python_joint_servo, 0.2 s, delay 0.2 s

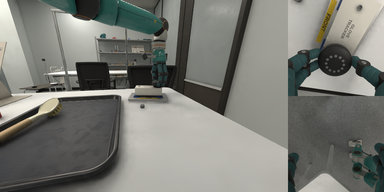R joints 103 142 -64 132 -60 90 23, 270 -440 962, 0 0 -100, -100 7 0, 126, tips 0 -75 146, 12 74 147, -12 74 147. L joints 117 46 -83 52 -82 87 74, 675 188 835, 0 1 -100, 73 68 0, 48, tips 0 32 145, 12 -33 146, -12 -33 146. Torso joints 356. Base. Head 24 17. Camera 177 38 923, 87 39 -30, 41 -91 0
right.servo_j([1.795, 2.479, -1.111, 2.305, -1.046, 1.571, 0.396])
right.gripper.move(0.126)
right.move_thumb(0.000, -0.075, 0.146)
right.move_index(0.012, 0.074, 0.147)
right.move_middle(-0.012, 0.074, 0.147)
left.servo_j([2.050, 0.798, -1.455, 0.900, -1.425, 1.524, 1.299])
left.gripper.move(0.048)
left.move_thumb(0.000, 0.032, 0.145)
left.move_index(0.012, -0.033, 0.146)
left.move_middle(-0.012, -0.033, 0.146)
torso.move(0.356)
base.move(0.000, 0.000, 0.000)
head.move(0.421, 0.301)

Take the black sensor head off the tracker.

left.servo_j([2.050, 0.798, -1.456, 0.897, -1.423, 1.524, 1.372])
left.gripper.move(0.034)
left.move_thumb(0.000, 0.005, 0.135)
left.move_index(0.012, -0.012, 0.141)
left.move_middle(-0.012, -0.010, 0.140)
